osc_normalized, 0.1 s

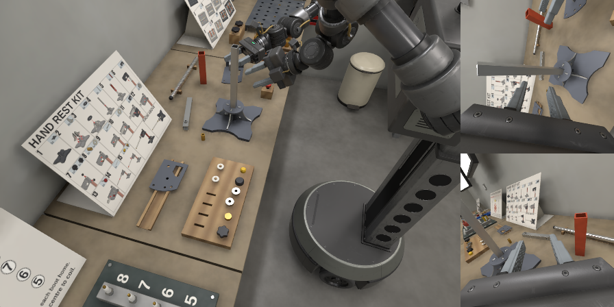R 673 -70 142, 62 76 -21, 76 -64 -5, 50. L 542 102 217, 82 -1 -57, -57 0 -82, 40. Base. Camera 364 856 771, 20 -61 -77, -95 -33 1

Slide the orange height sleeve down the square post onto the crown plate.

[0.056, -0.032, -0.009, -0.023, 0.015, -0.086, 0.10, 0.000, 0.000, 0.000, 0.000, 0.000, 0.000, 0.27, 0.000, 0.000, 0.000]
